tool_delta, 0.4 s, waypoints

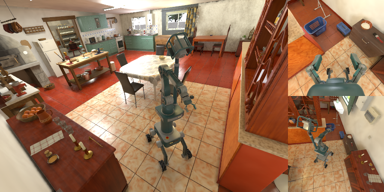R 338 714 771, 27 64 -72, -93 0 -36, 70. Base. Camera 1000, -6 56 83, 99 10 0

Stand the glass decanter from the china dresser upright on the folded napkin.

R500499500500500500499 B518626588
